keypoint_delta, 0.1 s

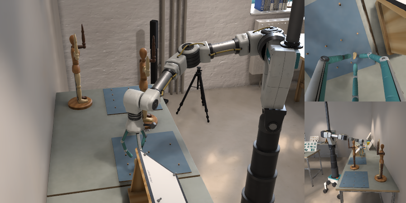R -78 977 1317, 0 100 0, -64 0 -77, 32, tips 0 -22 200, 19 11 199, -19 11 199. Base. Camera 1050, 0 47 88, 100 0 0

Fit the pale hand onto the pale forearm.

R501523501494501495500500502t500501500i499500500m501499500
